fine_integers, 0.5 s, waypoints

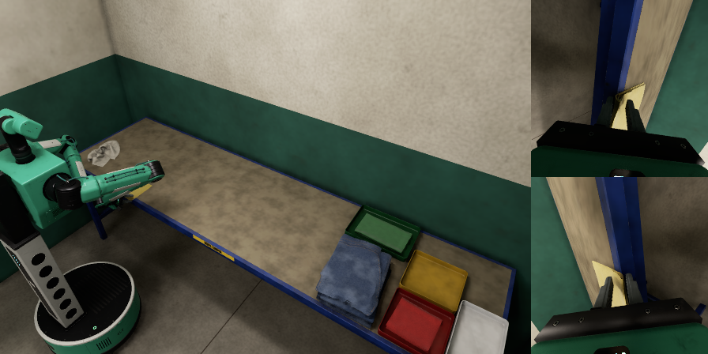R 439 -71 10, 83 -1 -56, -56 0 -83, 24. L 440 65 11, 83 0 -56, 56 0 83, 24. Base. Camera -439 -1634 1470, 64 44 -63, 56 -83 0
43932,-7102,1016,-16304,16374,-8719,2409,44030,6523,1121,16291,16313,8647,2376,0,0,0

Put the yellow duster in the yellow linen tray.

43457,-7085,1037,-16344,16373,-8636,1609,43623,6491,1165,16302,16263,8688,1576,18,-8,-1
